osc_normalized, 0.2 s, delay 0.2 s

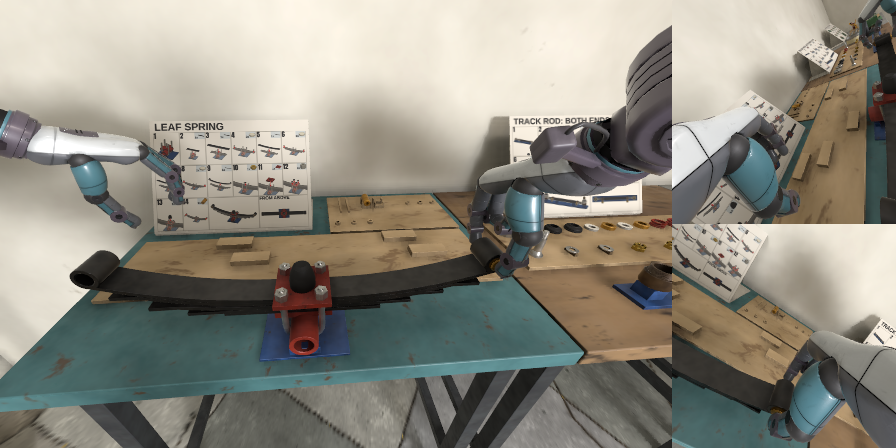R 571 -260 153, 0 0 -100, 100 -2 0, 35, tips 22 20 153, 21 96 155, 9 54 93. L 718 298 169, 17 -20 -97, -63 73 -26, 57, tips 21 -19 153, 30 -97 155, 6 -96 155. Base. Head -4 31. Camera 272 -6 386, 85 -6 -52, -7 -100 0

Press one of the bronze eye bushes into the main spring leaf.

[0.000, 0.000, 0.000, 0.000, 0.000, 0.000, 0.43, 0.000, 0.000, 0.000, 0.000, 0.000, 0.000, 0.000, 0.000, 0.000, 0.000, 0.000, 0.000, 0.000, 0.000, 0.000, 0.05, 0.000, 0.000, 0.000, 0.000, 0.000, 0.000, 0.000, 0.000, 0.000, 0.000, 0.000, 0.000, 0.000, 0.000]
